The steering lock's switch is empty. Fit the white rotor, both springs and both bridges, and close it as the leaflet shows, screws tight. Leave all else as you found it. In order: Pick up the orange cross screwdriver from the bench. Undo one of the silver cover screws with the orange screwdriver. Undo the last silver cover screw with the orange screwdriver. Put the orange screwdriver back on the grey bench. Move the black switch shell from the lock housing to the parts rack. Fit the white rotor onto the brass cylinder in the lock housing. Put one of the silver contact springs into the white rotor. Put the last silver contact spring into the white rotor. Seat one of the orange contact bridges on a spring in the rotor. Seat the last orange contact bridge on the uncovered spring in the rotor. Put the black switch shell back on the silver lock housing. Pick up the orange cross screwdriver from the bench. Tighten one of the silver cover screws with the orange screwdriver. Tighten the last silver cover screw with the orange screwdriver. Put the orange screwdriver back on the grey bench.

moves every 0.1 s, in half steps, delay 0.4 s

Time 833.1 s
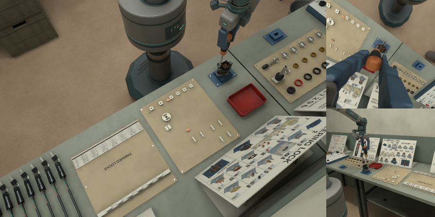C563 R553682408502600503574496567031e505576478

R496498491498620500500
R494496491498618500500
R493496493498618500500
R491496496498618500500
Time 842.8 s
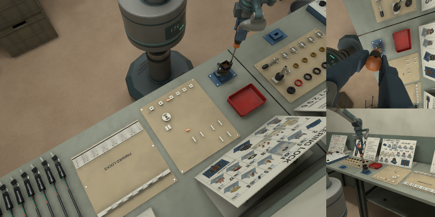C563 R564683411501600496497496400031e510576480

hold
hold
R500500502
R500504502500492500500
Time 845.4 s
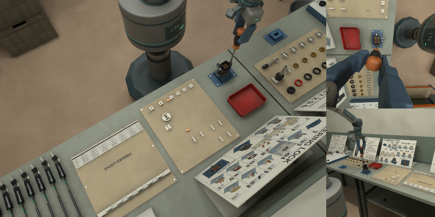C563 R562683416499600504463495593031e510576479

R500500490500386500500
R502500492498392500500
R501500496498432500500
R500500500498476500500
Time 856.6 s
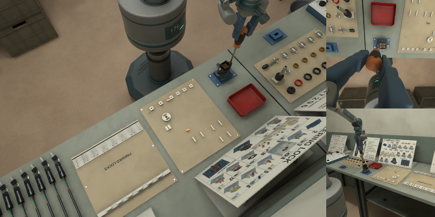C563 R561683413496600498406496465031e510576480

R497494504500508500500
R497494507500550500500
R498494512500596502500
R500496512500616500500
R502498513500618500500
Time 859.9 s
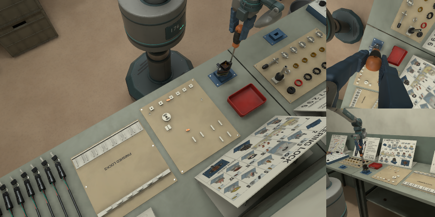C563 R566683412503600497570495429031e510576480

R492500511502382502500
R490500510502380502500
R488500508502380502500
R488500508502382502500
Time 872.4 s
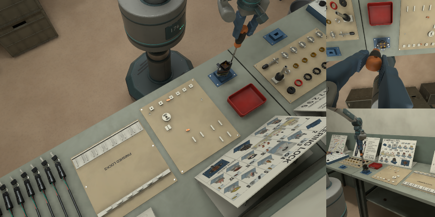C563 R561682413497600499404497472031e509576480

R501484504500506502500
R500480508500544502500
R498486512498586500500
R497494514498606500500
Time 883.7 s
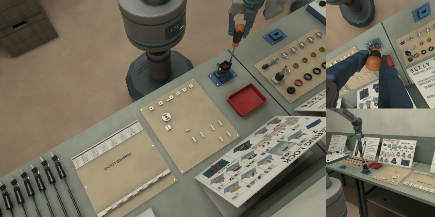C563 R566681413504600499594496467031e509576480

R488498500498610500500
R487496502498610500500
R487496504500610500500
R489498504500602500500
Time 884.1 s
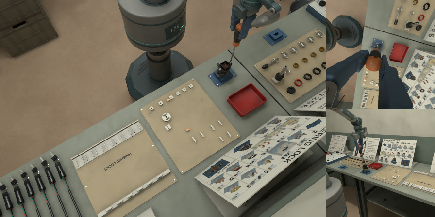C563 R565681411502600496540496408031e509576480

R493498503500564500500
R497498504
R499498504500504500500
hold
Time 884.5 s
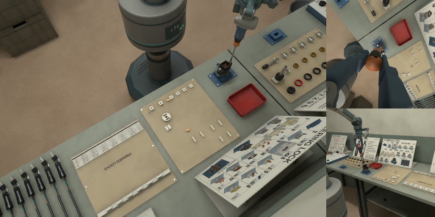C563 R562681411499600496460496408031e509576481

hold
hold
R498500502
R498504502
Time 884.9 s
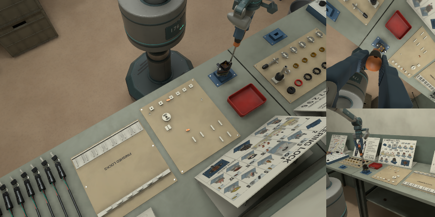C563 R562681412498600496443496418031e509576480

R500506502
R500504502
R500498502
hold
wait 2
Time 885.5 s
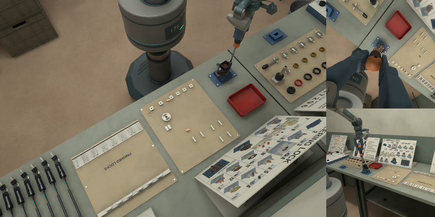C563 R562682411498600496443496418031e509576480

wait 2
R497498504
R499500504500492500500
R504500501500452500500
R508500500502408500500
R510500500502386500500
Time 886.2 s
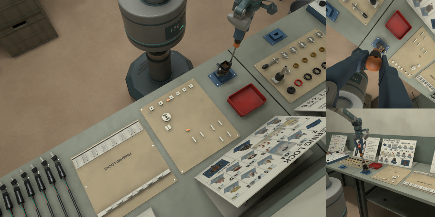C563 R562682411498600496443496418031e509576480

R510500502502384500500
R509498506502384500500
R509498508502384500500
R506498511502382500500
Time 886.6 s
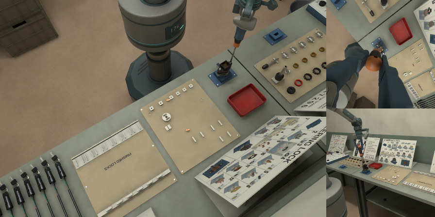C563 R563682411499600495475495403031e509576480

R506498513502382500500
R504498513502384500500
R502498513502384502500
R497498514502382502500
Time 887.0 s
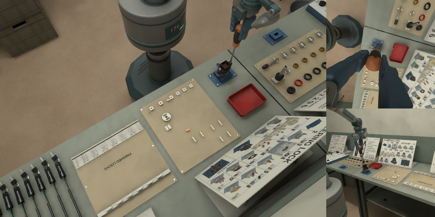C563 R565682412503600496559495419031e509576480

R495498513502382500500
R491498513502384500500
R490498510502384502500
R488498508502382502500
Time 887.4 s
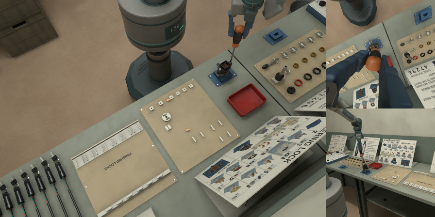C563 R566682414505600500600495494031e509576480

R489498506502382502500
R487498504502384502500
R487498502502384502500
R488498500500384500500
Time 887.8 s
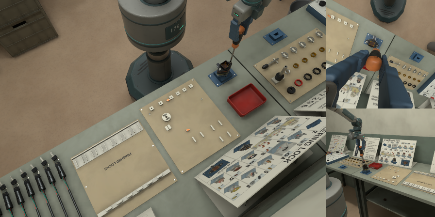C563 R565682416504600503568495573031e509576480

R488498498500382500500
R489498496500382500500
R491498492500384502500
R494498491500384502500
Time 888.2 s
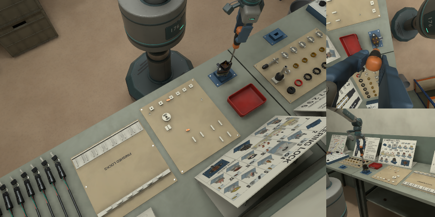C563 R563682417499600505487495599031e509576480

R498498491502384500500
R500498492500384500500
R500498492500390500500
R501498496500430500500
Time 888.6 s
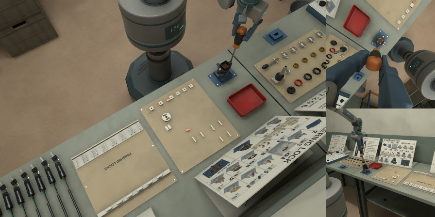C563 R561682415496600502416496553031e509576480

hold
hold
hold
R496478501
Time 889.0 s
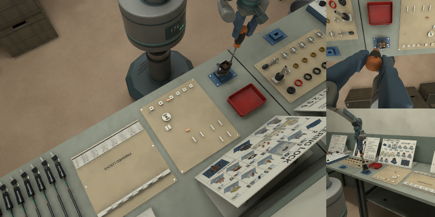C563 R561682413496600499404496471031e509576480

R487458495500508500500
R457454482496538499500
R427464466493570497500
R409470456489588496500
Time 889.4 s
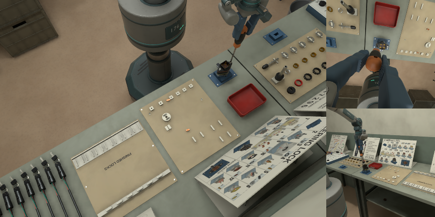C563 R561682413496600498408496461031e509576480

R399474452489594496500
R395484451489596496500
R394492449489596496500
R394498449489596496500
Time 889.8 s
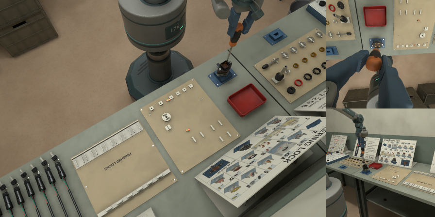C563 R553674408497600497401496488031e504574483

R394498449487596495500
R394498449487596495500
R394496449487596493500
R392498449485596491500
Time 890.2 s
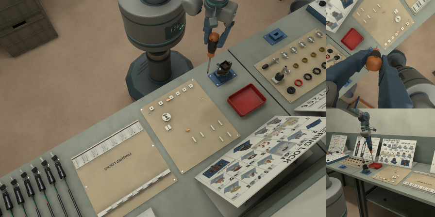C563 R531671397497600492417502556031e497573483

R392498449483598491500
R394496449483596491500
R394496449485596491500
R394496449483596491500
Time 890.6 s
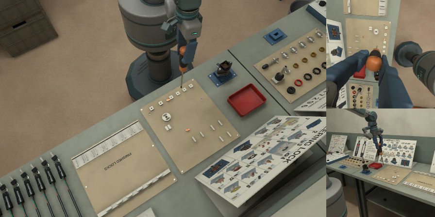C563 R508671385494599487475511596031e492573480

R392498449481596490500
R392498449481596490500
R393500451480594488500
R397510452478594488500
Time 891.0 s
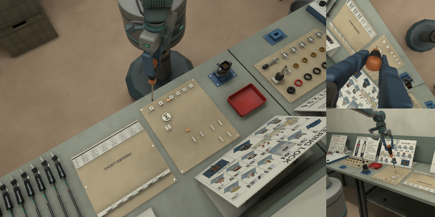C563 R485671374491598483546519586031e486575474

R403522455478594488500
R414550459478594488500
R426574463478594488500
R433584467476590487500
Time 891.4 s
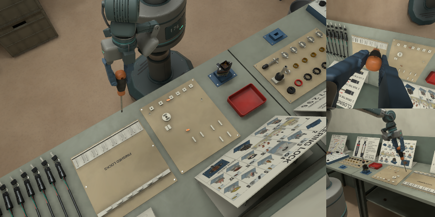C563 R461671362486597480593520532031e480579465

R438580472478582490500
R453570479481562492500
R468560486487540495500
R485544493492520498500
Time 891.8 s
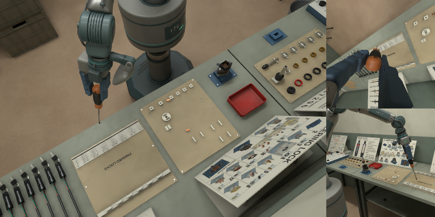C563 R442682352481596477591509461031e473586454

R498532500498506500500
R518526514503500496500
R534526527507498493500
R548528538510498490500
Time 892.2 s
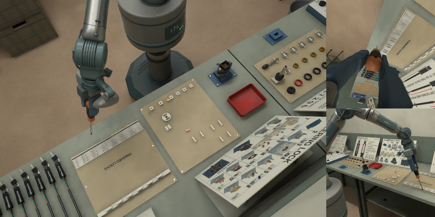C563 R432698347476594476563496422031e468594445

R558540546515498487500
R560550546515498485500
R558558546518500483500
R553562545518502483500
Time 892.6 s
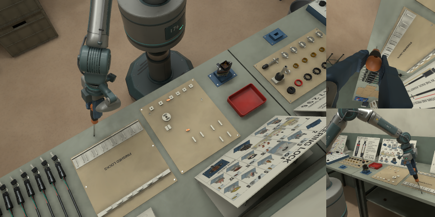C563 R434704349477595478561496421031e468595443

R547564540518502483500
R539558532515502485500
R528550524511502486500
R505528507503502496500
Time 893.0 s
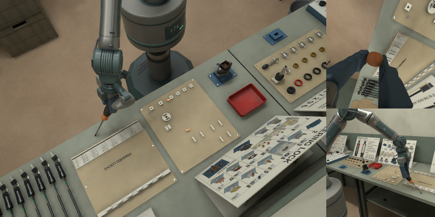C563 R446714358486598486561498421032e471596442

R483506491495502507500
R464494475487500516500
R450496464482500521500
R439508456483500523500
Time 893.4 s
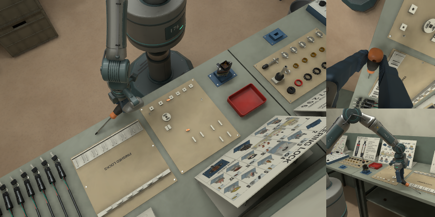C563 R455727364495600496560500420031e471600437

R434520451486500522500
R441522456487498516500
R451520466490498512500
R467518479
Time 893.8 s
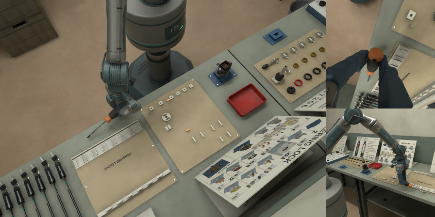C563 R448728359485598489559500420031e470602436

R482516486
R493508495498500502500
R498500500
hold
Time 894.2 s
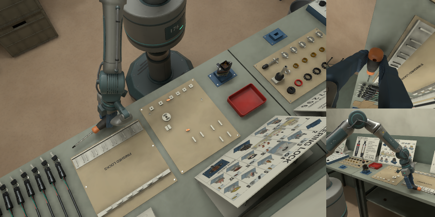C563 R435734350474595481560500420031e467609431

hold
hold
hold
hold
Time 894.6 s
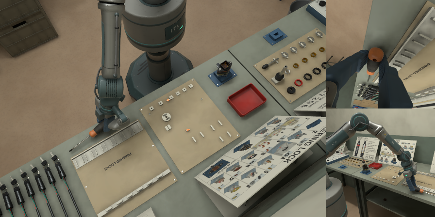C563 R433737348473594480560500420031e466611429

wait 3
R500502502
R500506502
R500508502498500502500
R500506502
R500506502
R500508502
R500508502
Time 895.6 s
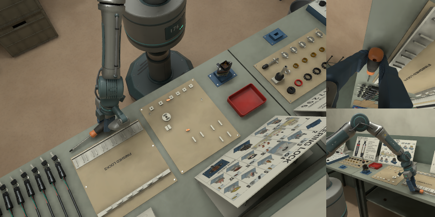C563 R433738348473594480560500420031e466612429

R501506504
R502496502
hold
R499496504
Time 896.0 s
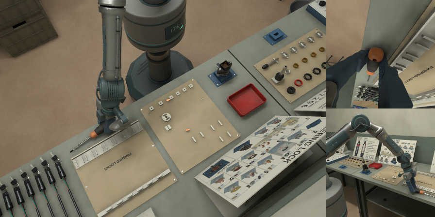C563 R433740347472594479560500420031e466613428

R499498504500500500500
hold
hold
R501498504500500498515
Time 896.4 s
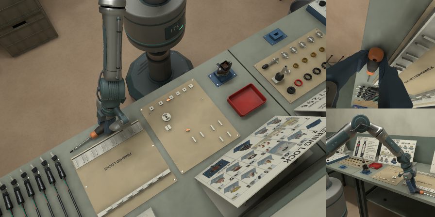C563 R433740347472594479560500420031e466614428

R501498504500500498510
hold
hold
hold
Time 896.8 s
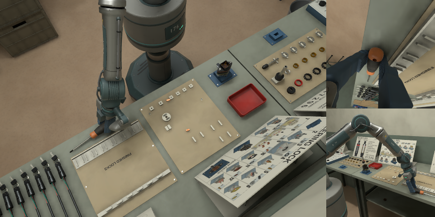C563 R433740347472594479560500420031e466614428

hold
R502474500500500500519
R506450501502496500500
R524428511506478501500
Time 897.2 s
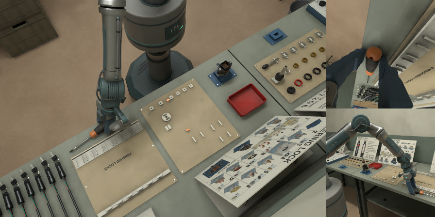C563 R433740348472594479560500420041e466614428

R544416525512458502500
R559406532515444505500
R566406539519436506500
R575416545522430504500
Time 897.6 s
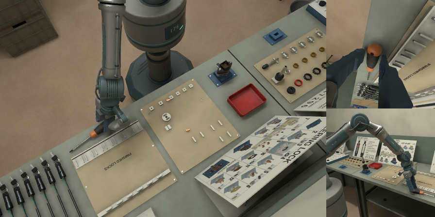C563 R433735347473594480561500420041e466611430

R584432549522428504500
R596460553520428504500
R605486559520428504500
R608498563518428503500
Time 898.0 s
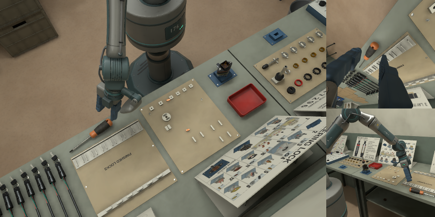C563 R445717353477595480586510450059e472597441

R610498564516428503500
R610498564516428503500
R610500564516428503500
R610500564516428501500
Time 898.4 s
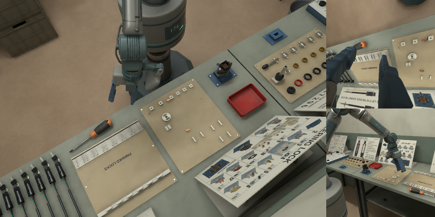C563 R465708364484597483598517503060e481587451

R610498564516428501500
R608498563514428501500
R608500563514428501500
R610500566515428499500
